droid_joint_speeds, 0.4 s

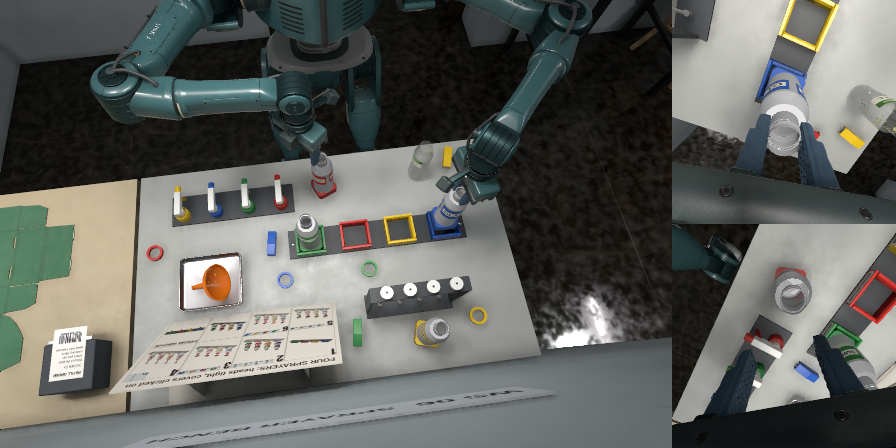R joints 95 32 -94 120 -87 87 -46, 354 -77 225, 0 -1 -100, 72 70 0, 56. L joints 90 49 -91 92 -90 89 -38, 499 261 215, 0 0 -100, -99 -15 0, 27. Torso joints 431. Base. Camera 826 -50 1021, -34 3 -94, 13 99 -1

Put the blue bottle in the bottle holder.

[-0.06, -0.24, -0.02, -0.06, -0.06, -0.04, 0.17, 0.49, -0.05, 0.01, -0.02, -0.03, -0.03, -0.05, -0.04, 0.81, 0.000, 0.000, 0.000, 0.000]
